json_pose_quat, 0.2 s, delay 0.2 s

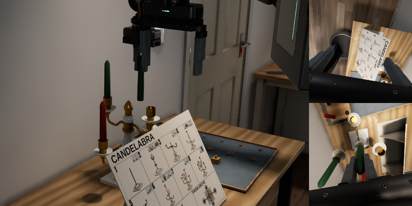R 523 -195 1183, 1 0 -100, -89 46 -1, 17. L 419 294 1308, 0 0 -100, 87 -50 -1, 110. Camera 399 1166 1507, 5 -95 -31, -100 -7 3
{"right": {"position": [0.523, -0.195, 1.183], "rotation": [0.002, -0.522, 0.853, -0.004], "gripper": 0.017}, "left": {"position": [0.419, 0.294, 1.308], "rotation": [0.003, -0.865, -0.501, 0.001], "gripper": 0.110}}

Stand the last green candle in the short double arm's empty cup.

{"right": {"position": [0.486, -0.127, 1.205], "rotation": [0.000, -0.522, 0.853, -0.002], "gripper": 0.008}, "left": {"rotation": [0.003, -0.865, -0.501, 0.000]}}
